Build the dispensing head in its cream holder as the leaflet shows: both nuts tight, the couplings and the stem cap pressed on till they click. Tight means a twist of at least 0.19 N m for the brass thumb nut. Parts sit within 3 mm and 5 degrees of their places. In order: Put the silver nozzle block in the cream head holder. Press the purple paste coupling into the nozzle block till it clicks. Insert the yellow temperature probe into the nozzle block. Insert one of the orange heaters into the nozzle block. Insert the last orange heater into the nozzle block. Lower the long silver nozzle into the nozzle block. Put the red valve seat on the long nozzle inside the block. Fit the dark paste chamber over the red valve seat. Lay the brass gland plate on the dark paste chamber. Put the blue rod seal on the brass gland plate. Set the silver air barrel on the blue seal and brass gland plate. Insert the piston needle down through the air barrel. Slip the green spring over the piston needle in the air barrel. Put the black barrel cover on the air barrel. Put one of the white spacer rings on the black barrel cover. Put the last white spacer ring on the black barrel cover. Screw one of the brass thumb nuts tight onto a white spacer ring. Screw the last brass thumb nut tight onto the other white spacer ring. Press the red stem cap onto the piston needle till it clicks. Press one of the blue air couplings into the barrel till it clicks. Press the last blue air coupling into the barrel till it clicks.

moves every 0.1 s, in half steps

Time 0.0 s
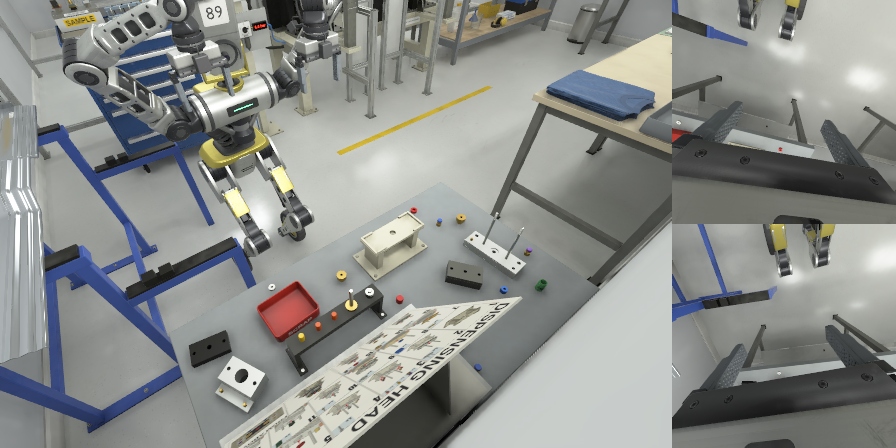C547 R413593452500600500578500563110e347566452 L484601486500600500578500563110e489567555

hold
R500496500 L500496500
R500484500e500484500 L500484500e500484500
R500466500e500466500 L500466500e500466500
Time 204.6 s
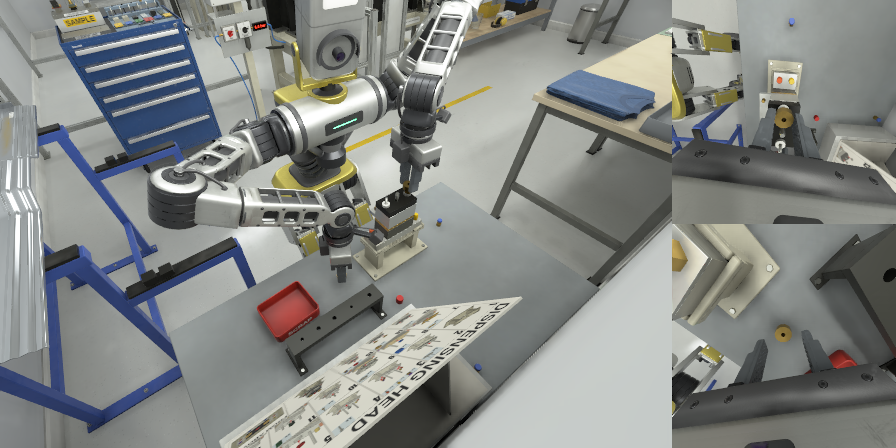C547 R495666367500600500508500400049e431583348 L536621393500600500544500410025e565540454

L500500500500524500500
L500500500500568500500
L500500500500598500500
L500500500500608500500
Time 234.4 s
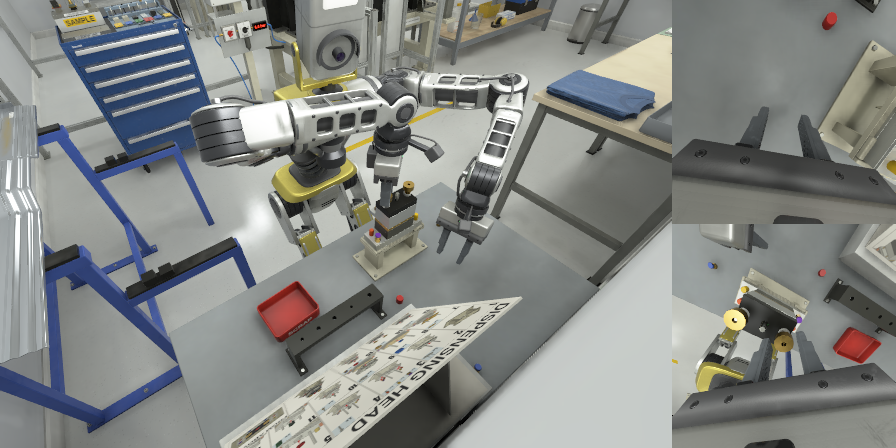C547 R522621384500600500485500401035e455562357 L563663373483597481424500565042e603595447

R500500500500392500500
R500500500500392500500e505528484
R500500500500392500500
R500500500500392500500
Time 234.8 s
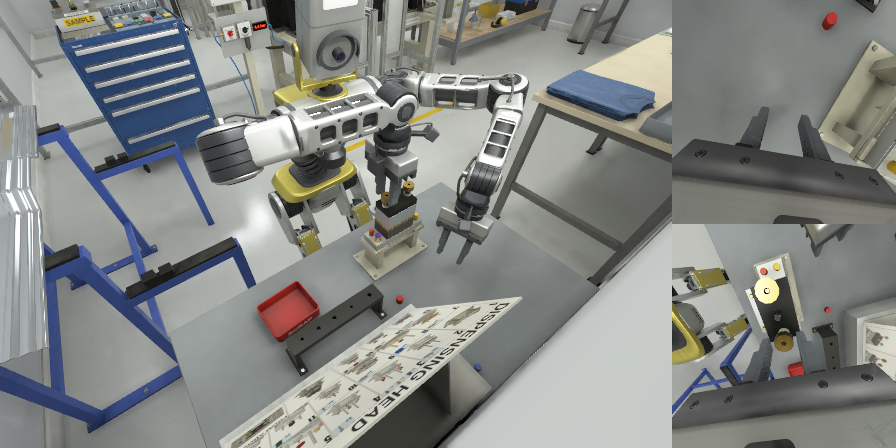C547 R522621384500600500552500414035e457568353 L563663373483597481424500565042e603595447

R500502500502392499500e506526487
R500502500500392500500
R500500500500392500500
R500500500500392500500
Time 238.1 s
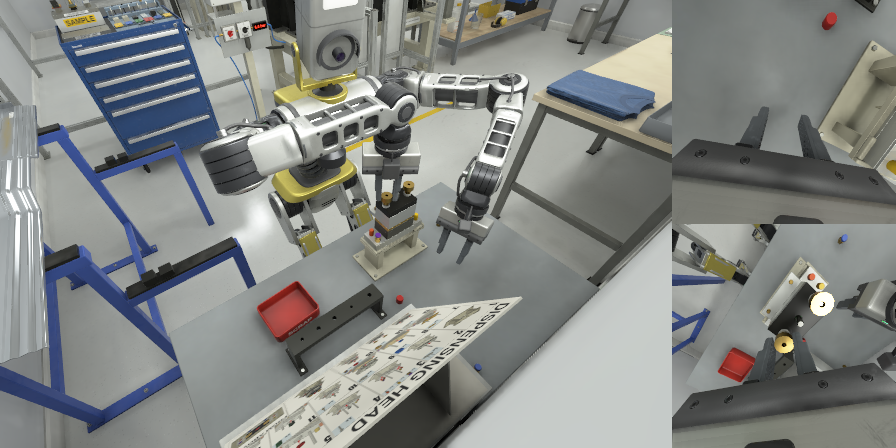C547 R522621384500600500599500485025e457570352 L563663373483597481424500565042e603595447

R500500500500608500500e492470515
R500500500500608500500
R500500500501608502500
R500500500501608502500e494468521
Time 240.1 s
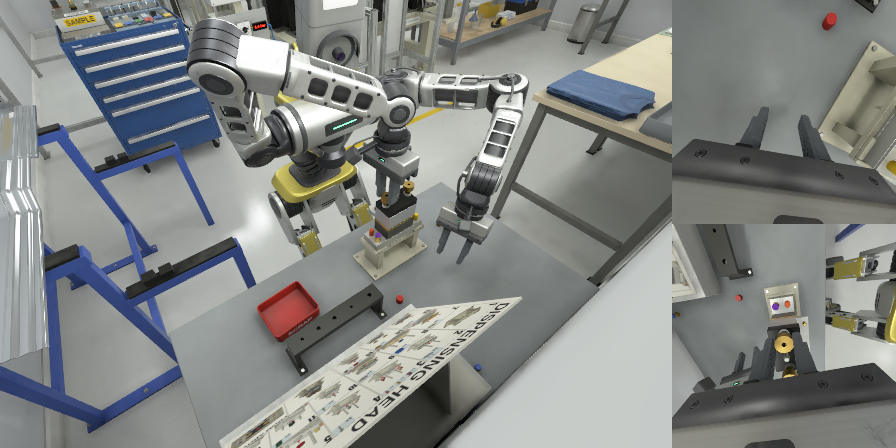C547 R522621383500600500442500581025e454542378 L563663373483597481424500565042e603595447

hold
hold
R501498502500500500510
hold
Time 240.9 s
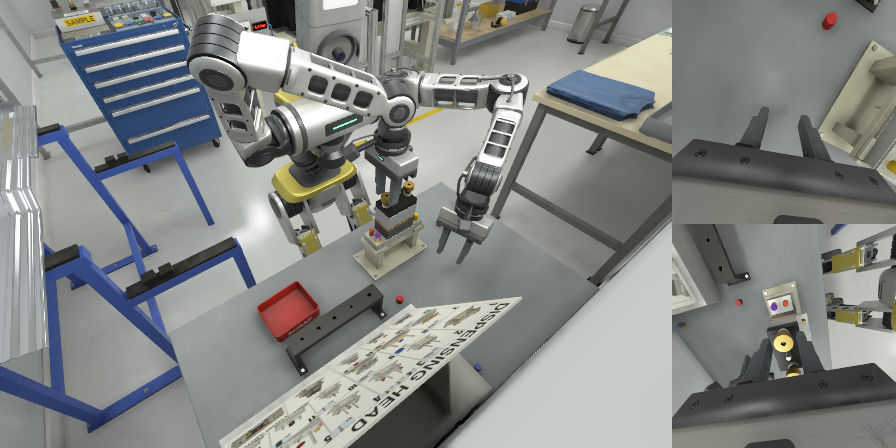C547 R522621384500600500445500583035e455541379 L563663373483597481424500565042e603595447

R500500500500414500500
R500500500500396500500
R500500500500392500500
R500500500500392500500
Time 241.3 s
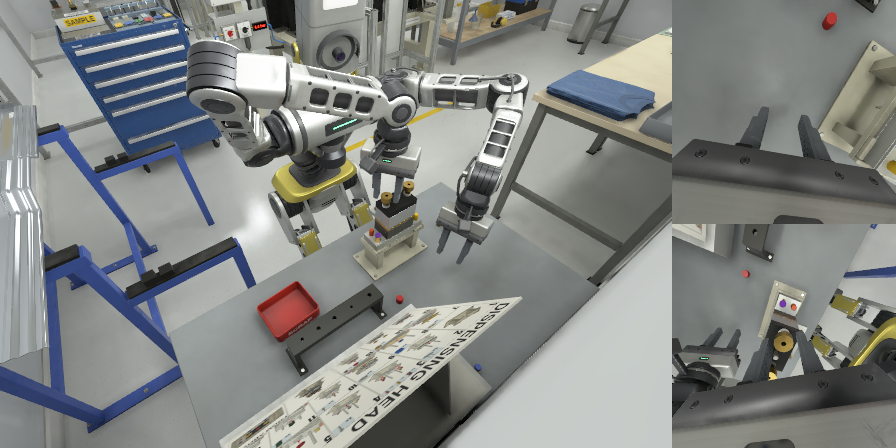C547 R522621384500600500404500528035e454548370 L563663373483597481424500565042e603595447

R499500498500392500500
R500500500500392500500
R500502500500392500500e502530472
R500502500500392500500
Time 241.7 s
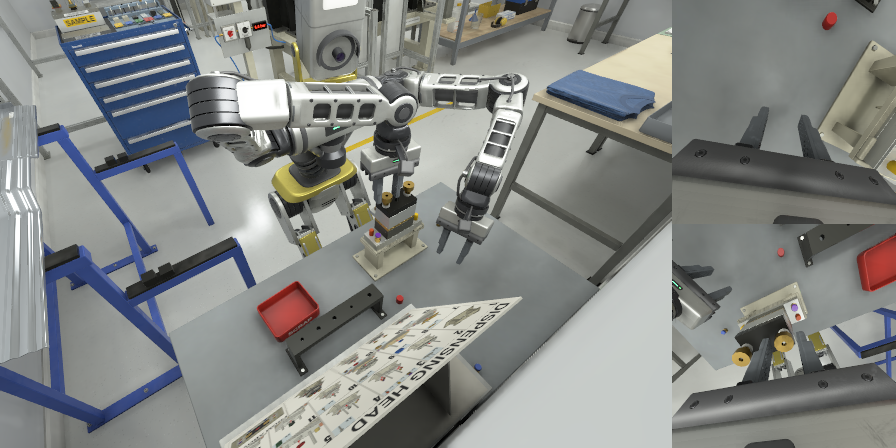C547 R522621384500600500413500451035e454555362 L563663373483597481424500565042e603595447

R500500500500392500500
R500500500500392500500
R500500500500392500500e504528480
R500500500502392499500
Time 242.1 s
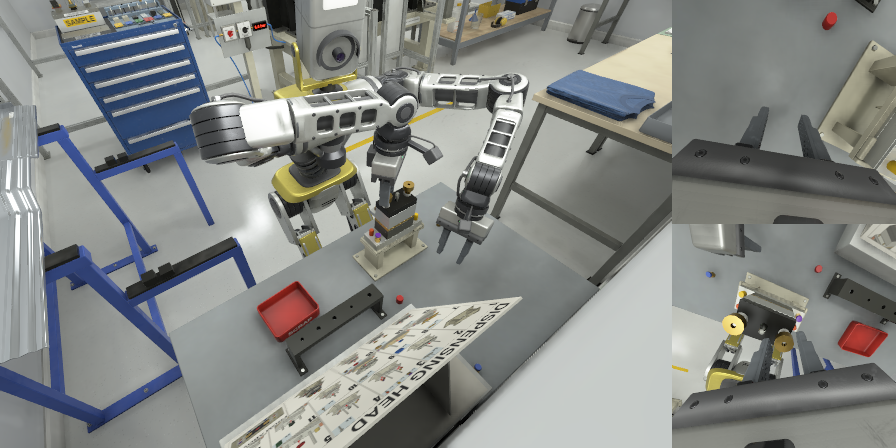C547 R522621384500600500475500403035e455562357 L563663373483597481424500565042e603595447

R500500500500392500500
R500500500500392500500e505526484
R500500500500392500500
R500500500500392500500
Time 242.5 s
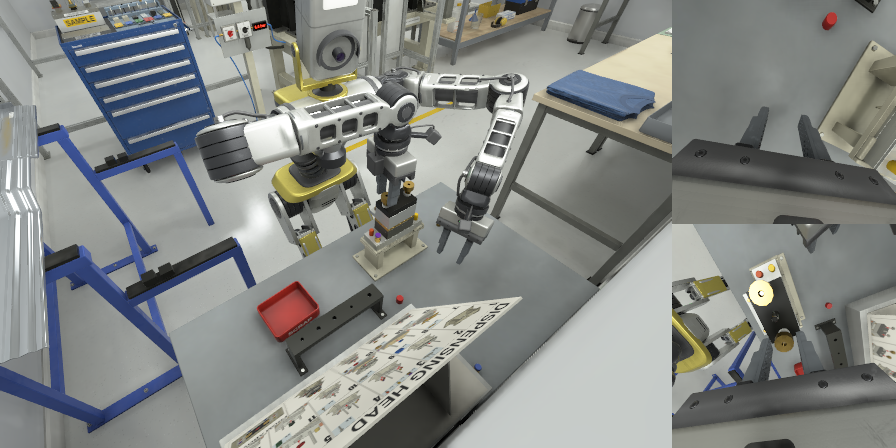C547 R522621384500600500543500410035e456568354 L563663373483597481424500565042e603595447

R500502500500392500500
R500502500500390500500e506526487
R500500500502390499500
R500500500502392499500
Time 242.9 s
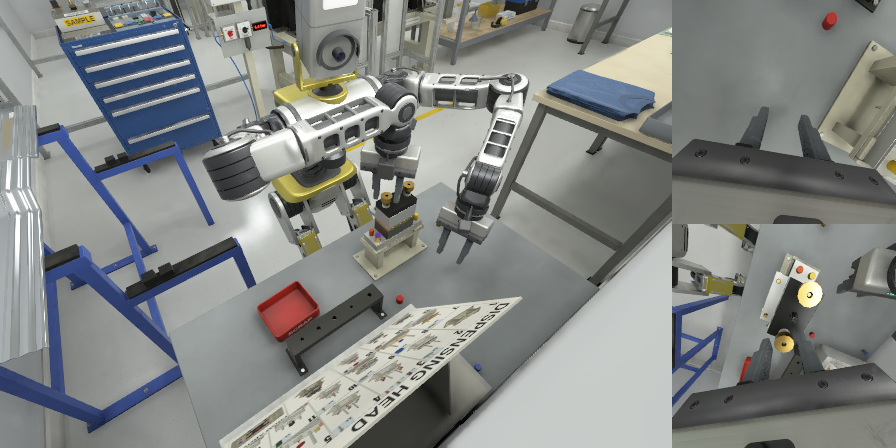C547 R522621384500600500598500478035e458574351 L563663373483597481424500565042e603595447

R500500500500392500500e508522491
R500500500498392501500
R501500502500392500500
R500500500500392500500
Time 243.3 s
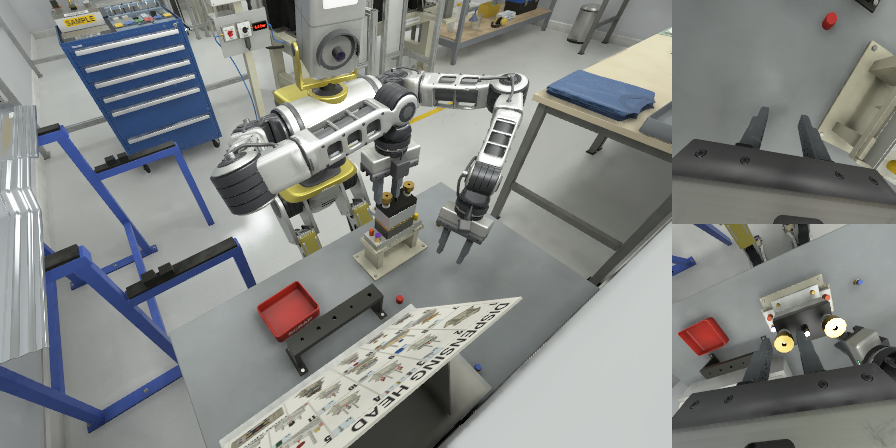C547 R522621384500600500584500554035e460579349 L563663373483597481424500565042e603595447

R500500500500392500500e507520496
R500500500500392500500e502504499
R500500500500392500500e500498500
R500500500500392500500
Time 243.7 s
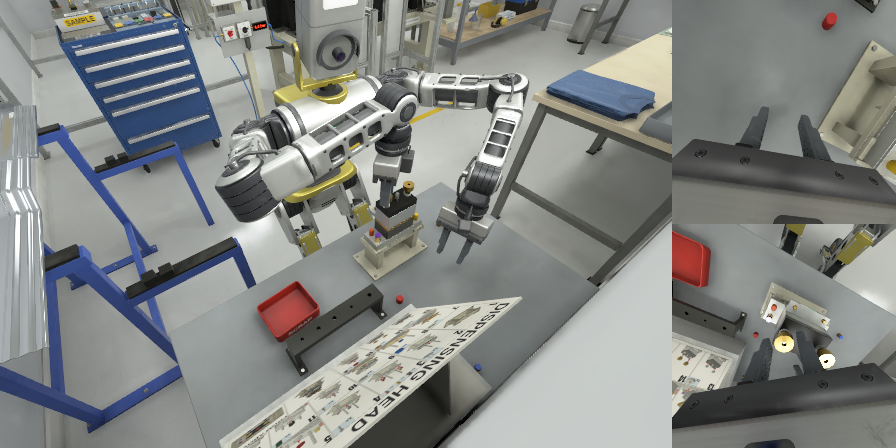C547 R522621384500600500520500598035e461581348 L563663373483597481424500565042e603595447

R500502500500398500500
R500500500500434500500e504510499
R500500500
hold
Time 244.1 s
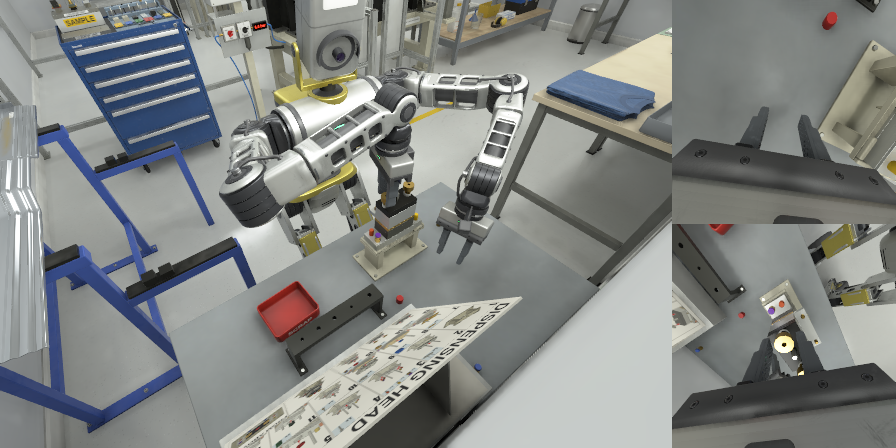C547 R522621384500600500471500596035e462584348 L563663373483597481424500565042e603595447

hold
R500500500500500500465
hold
hold
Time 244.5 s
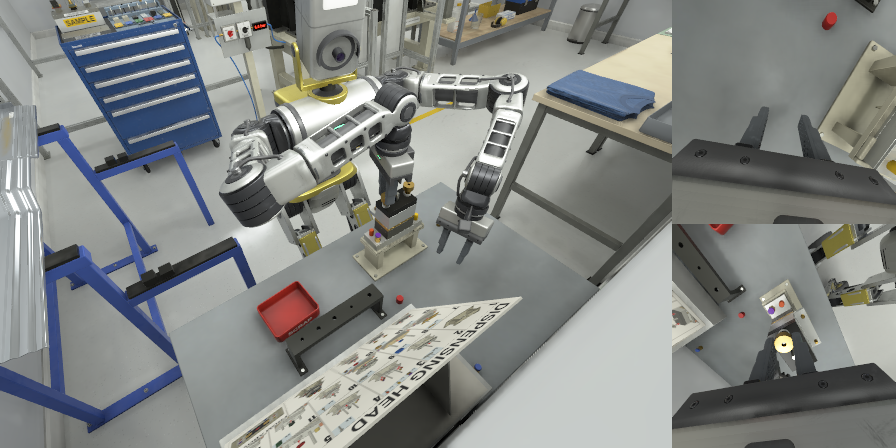C547 R522621384500600500471500596023e462584348 L563663373483597481424500565042e603595447

hold
R500500500500508500500
R500500500500544500500
R500500500500584500500
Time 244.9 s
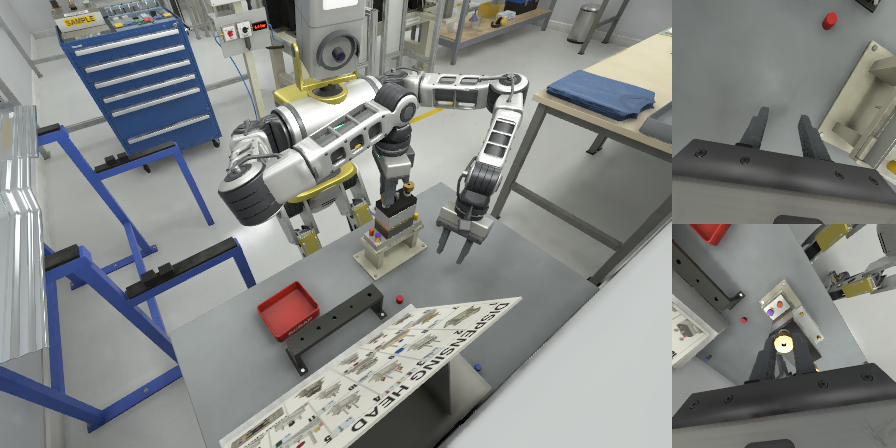C547 R522621384500600500484500599023e462583348 L563663373483597481424500565042e603595447

R500500500500604500500e489476506
R500500500500608500500
R500500500500608500500
R500500500500608500500e490474507
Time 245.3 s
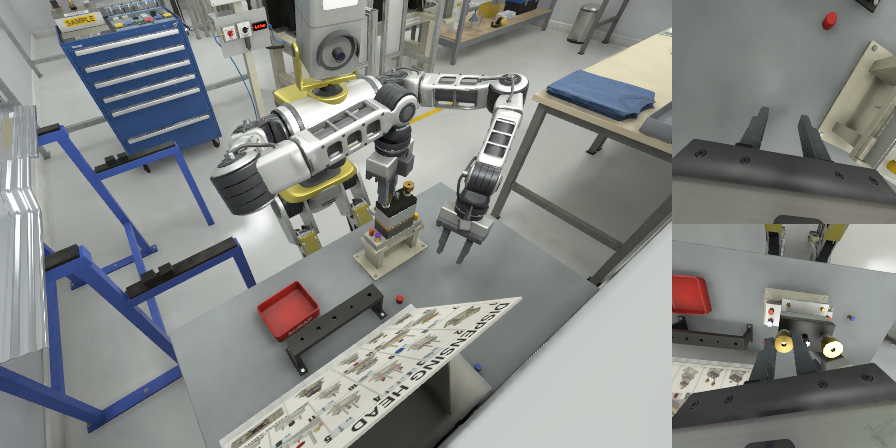C547 R522621384500600500558500581023e460579349 L563663373483597481424500565042e603595447

R500500500500608500500
R500500500500608500500
R500500500500608500500e491472511
R500500500500608500500
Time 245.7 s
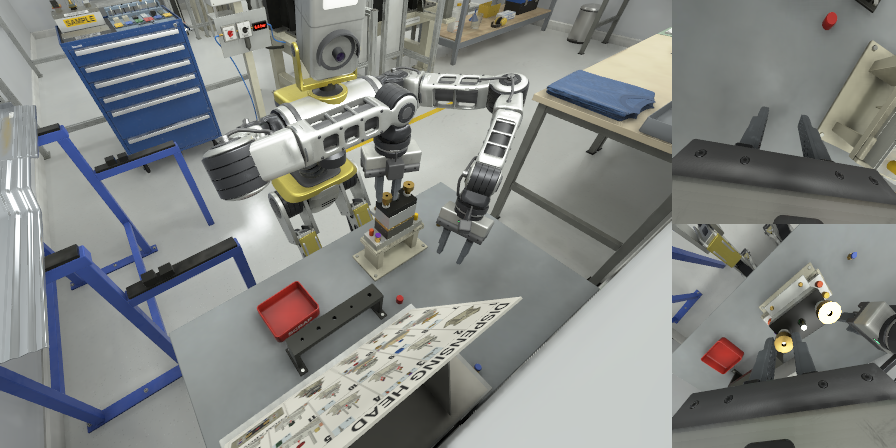C547 R522621384500600500600500506023e458573351 L563663373483597481424500565042e603595447

R500500500500608500500
R500500500500608500500e494472514
R500500500501608502500
R500500500501608502500
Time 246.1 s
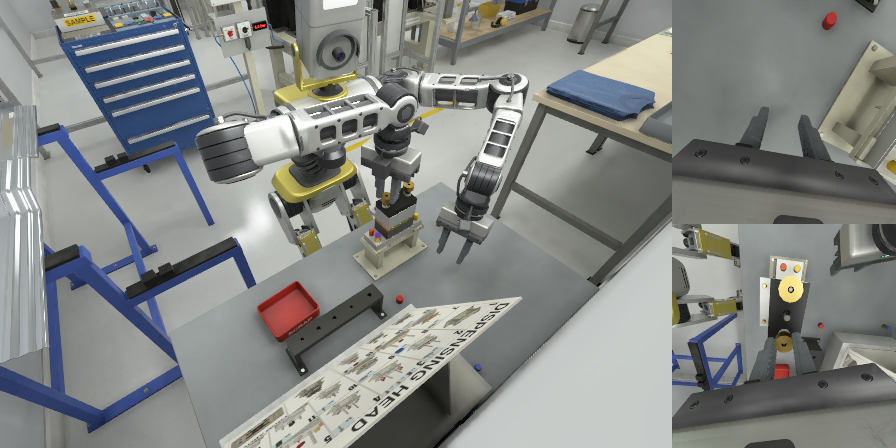C547 R522621384500600500574500433023e456567354 L563663373483597481424500565042e603595447

R500500500500608500500e493470519
R500500500500608500500
R500500500500608500500
R500500500500608500500e497468522
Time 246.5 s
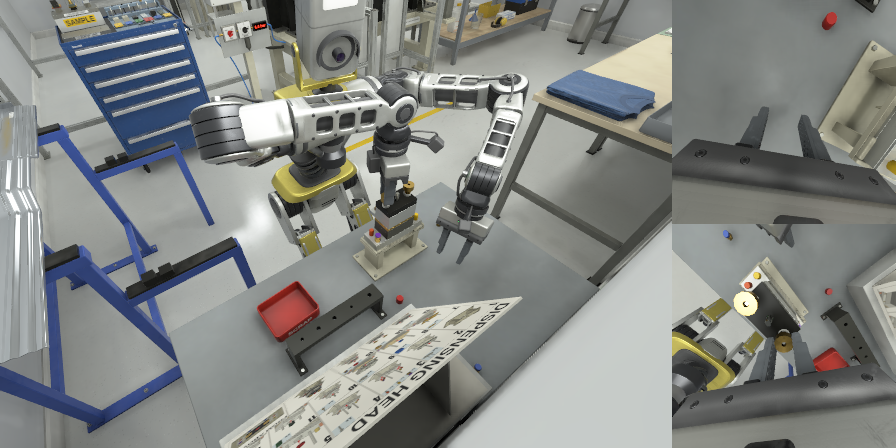C547 R522621384500600500503500400023e455561358 L563663373483597481424500565042e603595447

R500500500501608502500
R500500500501608502500
R500500500500606500500e496466528
R500500500500606500500
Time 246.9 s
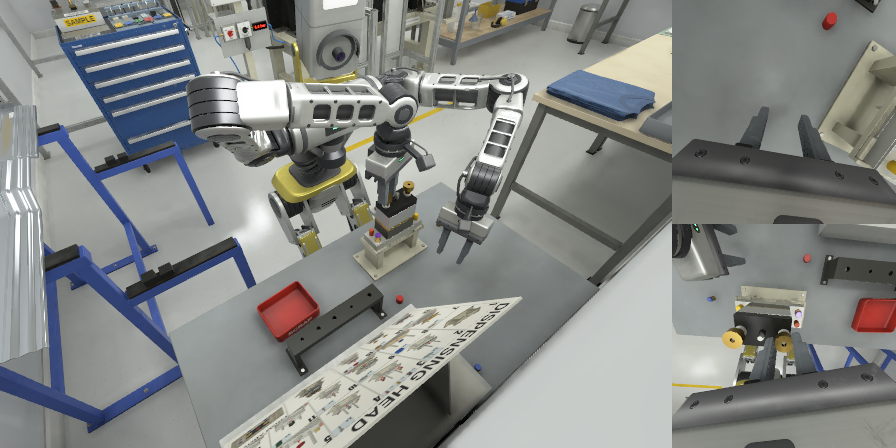C547 R522621384500600500439500421023e454554363 L563663373483597481424500565042e603595447

R500500500500608500500
R500500500500608500500
R500500500501608502500e503464541
R500500500501602502500
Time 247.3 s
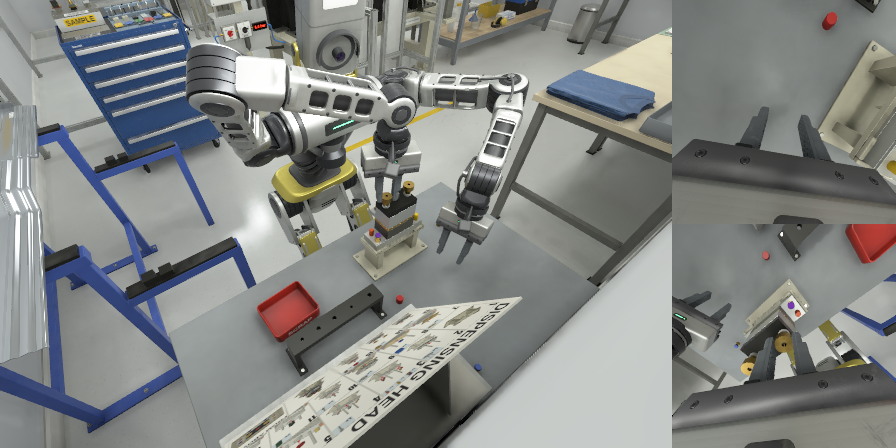C547 R522621383500600501400500497023e454547370 L563663373483597481424500565042e603595447

R500500500501566502500
hold
R500500500500506500500
hold
hold
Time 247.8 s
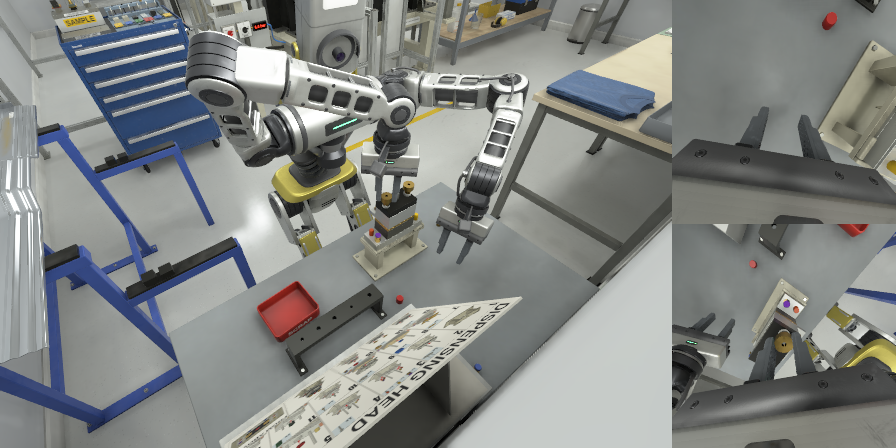C547 R522621383500600500401500516023e454545373 L563663373483597481424500565042e603595447

R500500500500502500511
hold
hold
hold
R500500500498494501500
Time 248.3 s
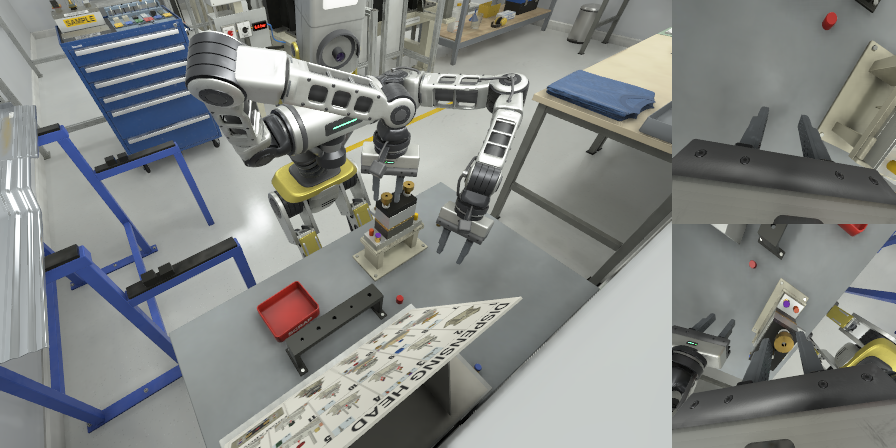C547 R522621384500600501401500517034e454545373 L563663373483597481424500565042e603595447

R500500500498460501500
R501500502500424500500
R500500500502406499500
R500500500500402500500
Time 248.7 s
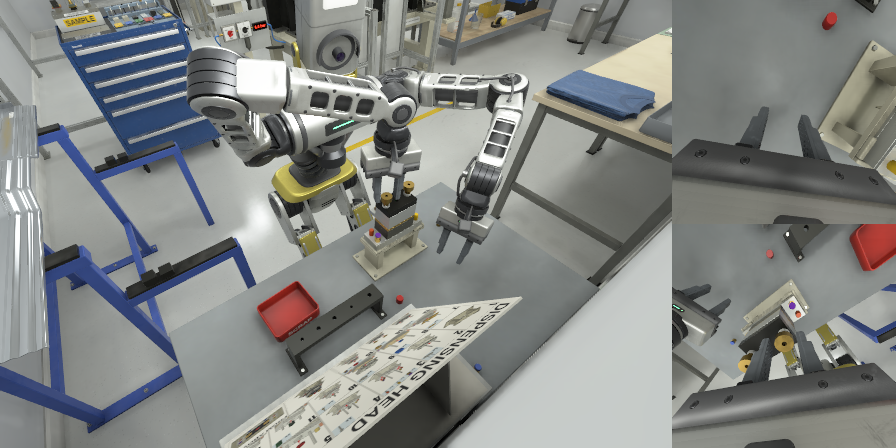C547 R522621384500600500404500471034e454549368 L563663373483597481424500565042e603595447

R500500500500402500500
R500500500500402500500e500528475
R499500498500402500500
R500500500500402500500
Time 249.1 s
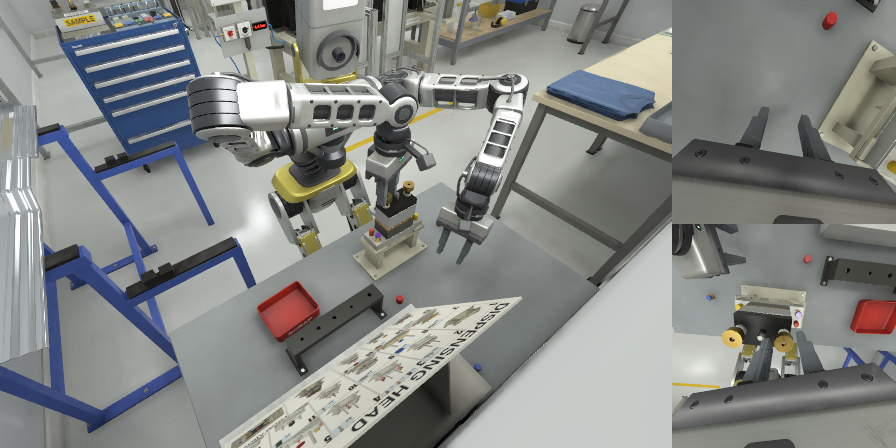C547 R522621384500600500448500415034e454555362 L563663373483597481424500565042e603595447

R500500500500402500500
R500500500500402500500e504524480
R500500500500402500500
R500498500500410500500
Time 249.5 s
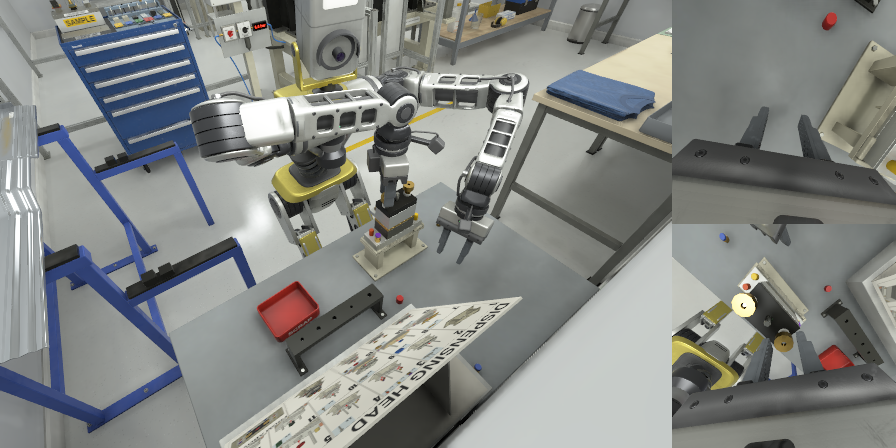C547 R522621384500600500509500400034e455561357 L563663373483597481424500565042e603595447

R497482499501446497500
R491464497501486497500
R476462491501516496500
R465472484502530493500e445488505
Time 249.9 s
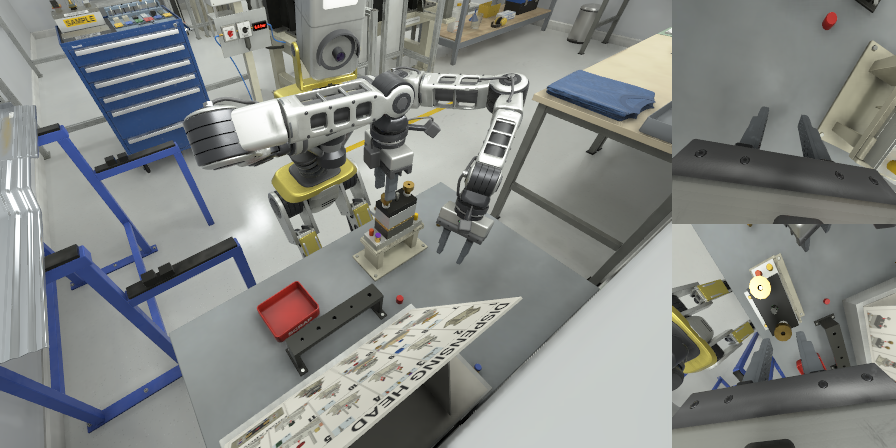C547 R520615383502600500536500407034e451562356 L563663373483597481424500565042e603595447

R458482480502534493500
R458484480501536491500
R460488479501536491500
R459492477499534492500
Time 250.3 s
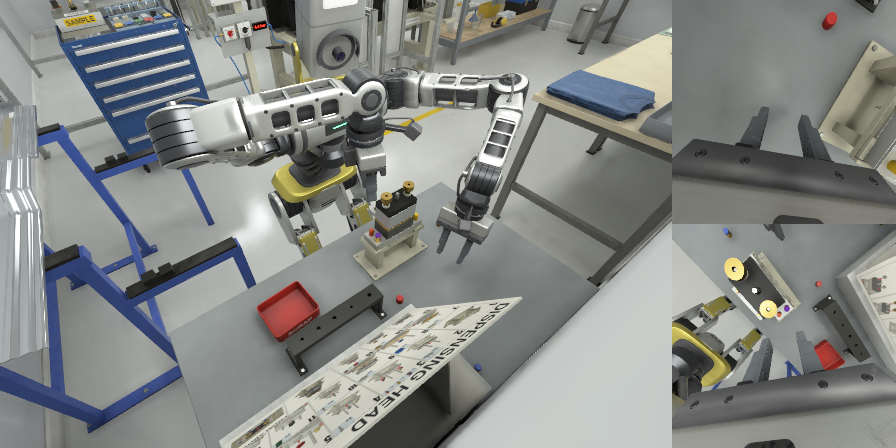C547 R512612379508600500514499401034e437562357 L563663373483597481424500565042e603595447

R457496476500534494500
R459498475500534494500
R459502475499534492500
R459506475499534492526
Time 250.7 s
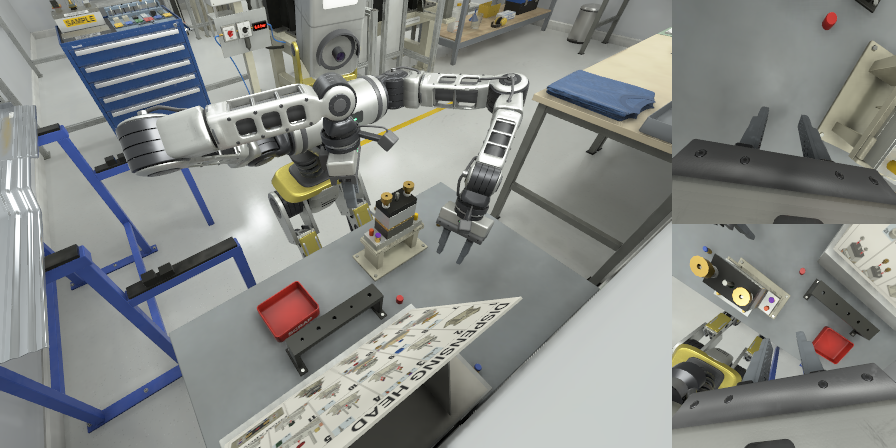C547 R502612373514599497485500401034e425566357 L563663373483597481424500565042e603595447

R459508475499536492500
R460510475498536492500e446520515 L497498499
R460510473496534493500 L487486492
R458510473496534493500 L471476480
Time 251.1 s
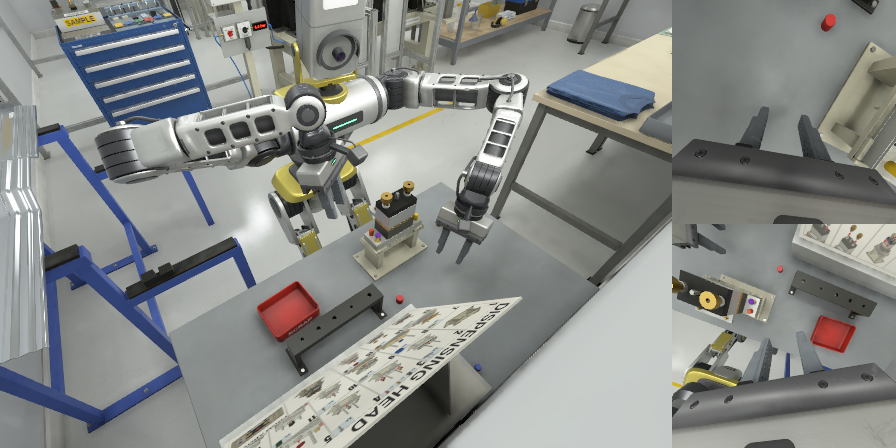C547 R494613367519598492460500408034e413571360 L562662372483597481424500565042e602595446

R455510472496534493500 L446484463
R457510472496534493500 L425498450
R458512473494534495500 L416506447
R460516473494534495500 L418508446498500501500
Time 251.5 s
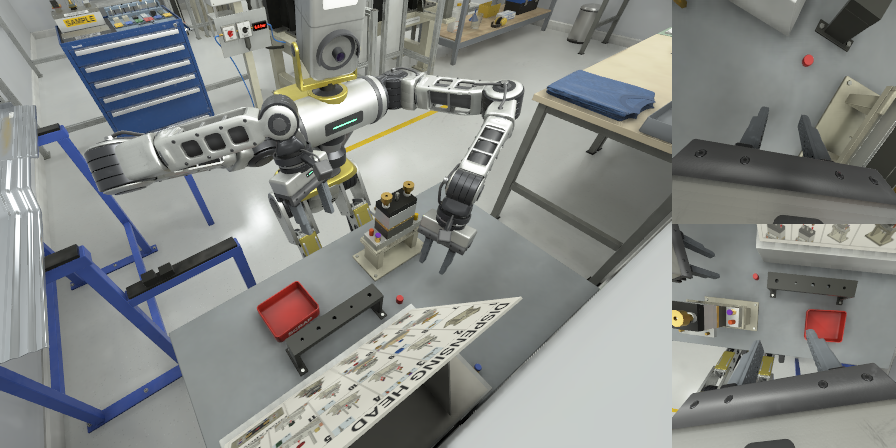C547 R485616361521596483438500422060e403578363 L548660362483597481424500565042e594594434

R460520475494536494500 L418512446e435504435
R463524476494534494500 L421518450
R471530482494530495500 L439530461
R481534487495524497500 L462538474
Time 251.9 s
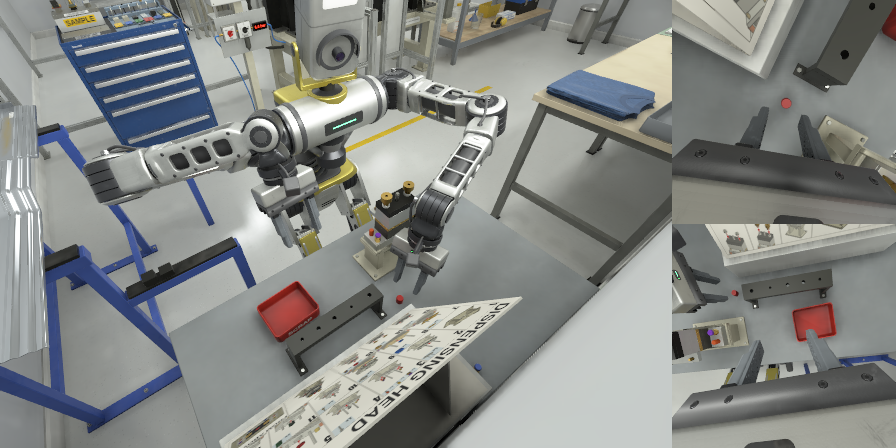C547 R477621356520594474421501439060e396587365 L532664352483597481424500566042e581597421

R492524494497514499500 L484528488
hold
R498500501 L500500500
hold
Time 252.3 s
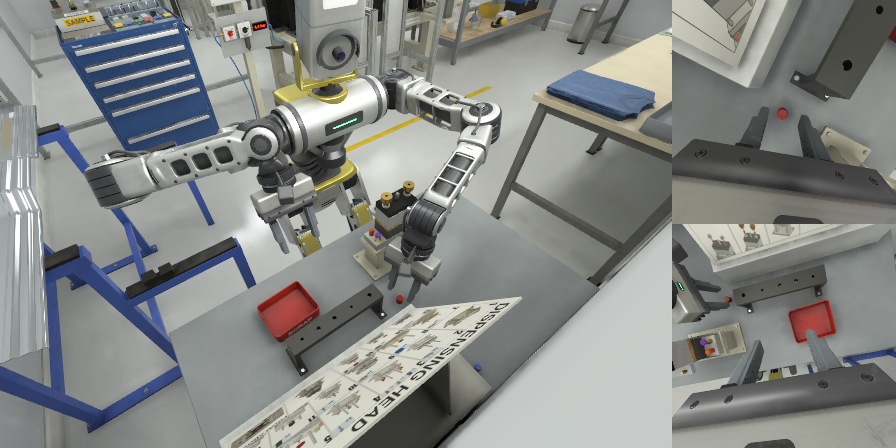C547 R476624355519594472417500444060e395589365 L530668350483597480424500565042e579599419

L502502499
L502516499
L499532498
L497536499
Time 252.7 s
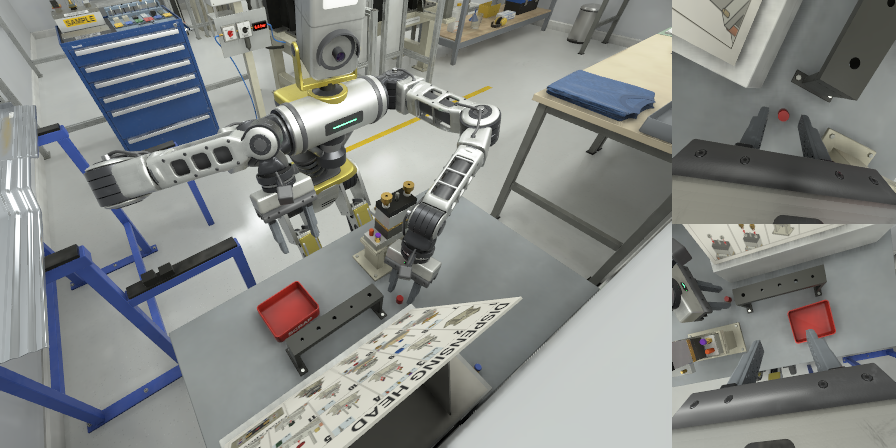C547 R476624355519594472417500444060e395589366 L530671350483597480424500565042e578601419

L500532500
L500518500
hold
L500500500
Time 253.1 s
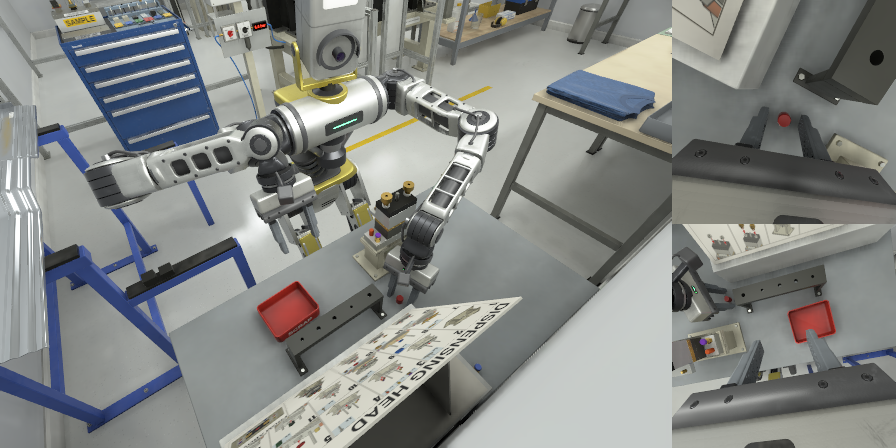C547 R476624355519594472417500444060e395589366 L530676350483597480424500565042e578603419

hold
L500500500500500500460
L500500500500500500460
L500500500500500500470
hold
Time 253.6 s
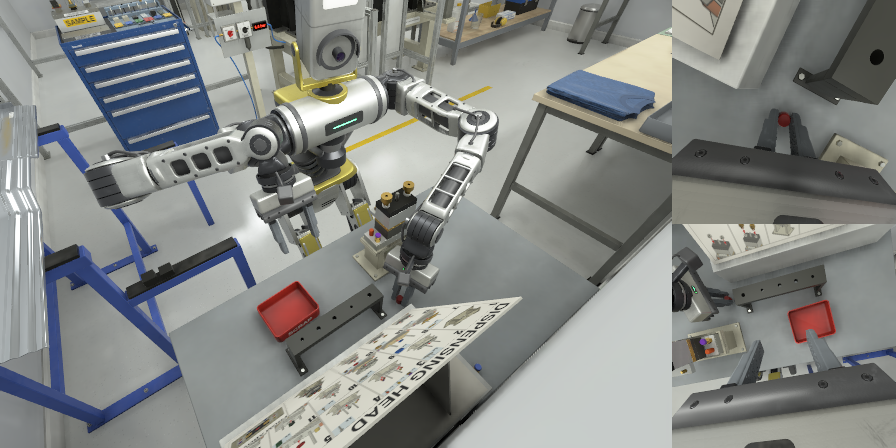C547 R476624355519594472417500444060e395589366 L530676350483597480424500565017e578603419

L500496500
L501476502
L503452503
L509428510
